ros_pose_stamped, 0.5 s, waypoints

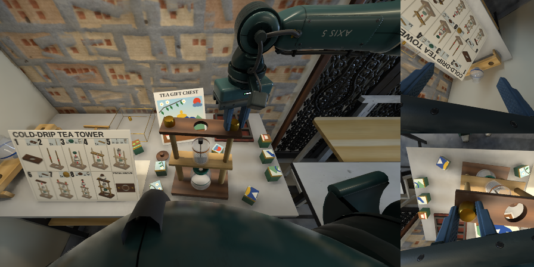R 358 -178 375, 0 0 -100, 0 100 0, 29. L 385 398 415, 43 19 -88, -42 91 -1, 107. Base. Head -15 48. Camera 105 -20 654, 65 -17 -74, -26 -97 0
right_pose: {position: {x: 0.3576, y: -0.1779, z: 0.3746}, orientation: {x: -0.001, y: -1.000, z: 0.000, w: 0.001}}
right_gripper: {position: 0.0287}
left_pose: {position: {x: 0.3849, y: 0.3979, z: 0.4150}, orientation: {x: -0.211, y: 0.947, z: 0.050, w: 0.238}}
left_gripper: {position: 0.1072}
base: {forward: 0.0000, left: 0.0000, turn_left: 0.000}
head: {pan: -0.261, tilt: 0.839}

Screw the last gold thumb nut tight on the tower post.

right_pose: {position: {x: 0.3574, y: -0.1789, z: 0.3735}, orientation: {x: -0.481, y: -0.877, z: 0.004, w: 0.000}}
right_gripper: {position: 0.0177}
left_pose: {position: {x: 0.3848, y: 0.3978, z: 0.4147}, orientation: {x: -0.211, y: 0.947, z: 0.050, w: 0.238}}
base: {forward: 0.0001, left: 0.0002, turn_left: 0.000}
head: {pan: -0.264, tilt: 0.838}
